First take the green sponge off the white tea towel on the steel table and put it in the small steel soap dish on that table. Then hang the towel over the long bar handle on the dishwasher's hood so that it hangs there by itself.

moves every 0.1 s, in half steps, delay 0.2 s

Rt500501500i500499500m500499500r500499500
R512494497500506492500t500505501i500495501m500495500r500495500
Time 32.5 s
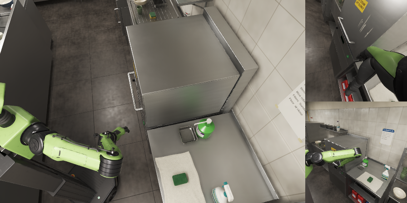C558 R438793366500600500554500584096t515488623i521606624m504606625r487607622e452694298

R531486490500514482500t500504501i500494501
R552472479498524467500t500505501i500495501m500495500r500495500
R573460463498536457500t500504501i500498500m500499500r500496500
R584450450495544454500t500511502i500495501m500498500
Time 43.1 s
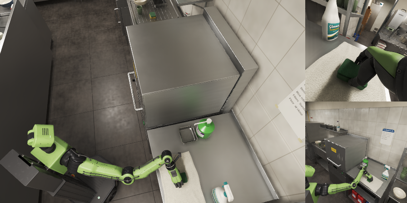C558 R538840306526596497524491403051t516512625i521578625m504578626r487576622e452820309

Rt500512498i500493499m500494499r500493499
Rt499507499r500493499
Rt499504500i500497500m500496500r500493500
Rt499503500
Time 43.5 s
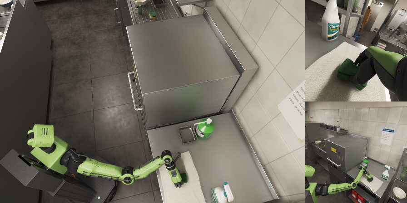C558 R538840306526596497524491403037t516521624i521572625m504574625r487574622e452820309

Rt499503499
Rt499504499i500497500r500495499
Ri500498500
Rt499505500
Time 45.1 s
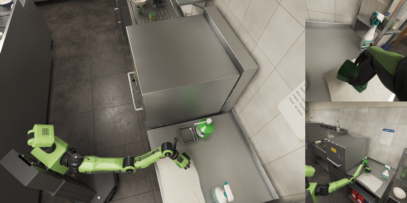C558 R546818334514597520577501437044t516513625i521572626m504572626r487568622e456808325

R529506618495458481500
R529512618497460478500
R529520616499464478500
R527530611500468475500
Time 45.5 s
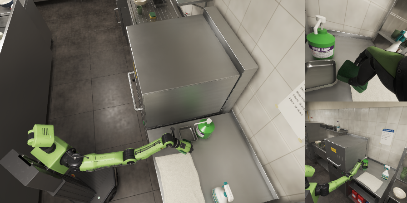C558 R552818359518596522594490466044t516512625i521572626m504572626r487568622e456806337

R524538595501474479500
R516542564503484487500
R509536535503492495500
hold
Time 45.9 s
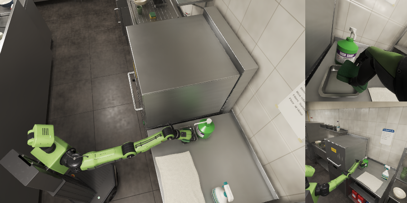C558 R558823382527593526596475489044t516512625i521572626m504572626r487568622e454804347

R502506501
hold
hold
R505516503503502495500
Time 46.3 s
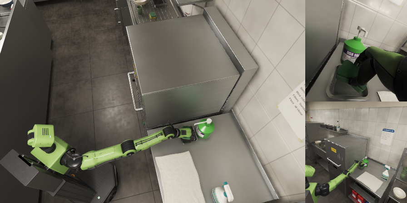C558 R559828386528592528596473493044t516512625i521572626m504572626r487568622e453802349

R508532508504504493500
R506542509
R503540505501500498500
R500534502500500498500
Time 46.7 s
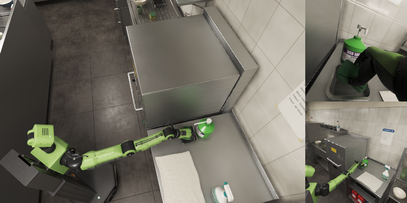C558 R560831387531591529595471491044t516512625i521572626m504572626r487568622e453804349

R500526500498498499500i500499499r501498499
R500516500t499503500i500503500m500504500r501504500
Rt499496499i500512500m500512500r500514501
Rt499491499i500517500m500517499r500520500
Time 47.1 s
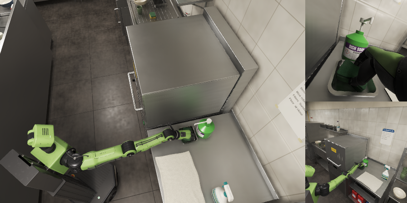C558 R560838387532590529595469491044t516512625i521572626m504572626r487568622e453807350

Rt499491499i500515499m500515499r500518499
Rr501512498
Rt500498500i500502500m500503500r500504499
hold
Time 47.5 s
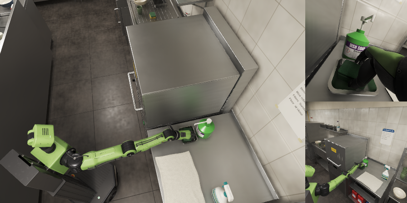C558 R560839387532590529595469492068t515505624i521589626m504588625r487588622e453807350

hold
hold
R498476500501502498500t500498500i500502500m500502500r500502500
R495450495501504498500t500497500i500503500m500503500r500503500
R485424479495506497500t500497500
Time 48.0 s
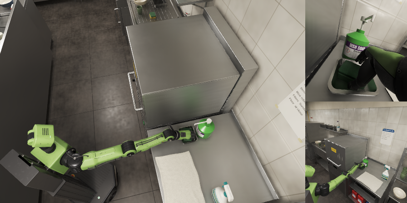C558 R560839387532590529595469492073t515503624i521591625m504591625r487592621e453807350

R471412458487506499500t500497500i500503500m500503500r500503500
R454430431480510509500
R440460408472512519500r500501500
R435490397469516526500
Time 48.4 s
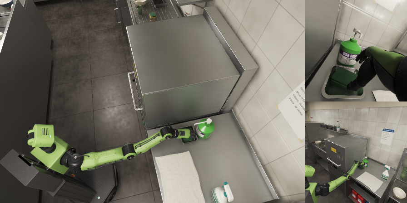C558 R556823381534591522594468489080t515499624i521595626m504595625r487595621e453812346

R432510393468518529500
R433530395468518531500
R436544399468518531500
R444562409468518529500
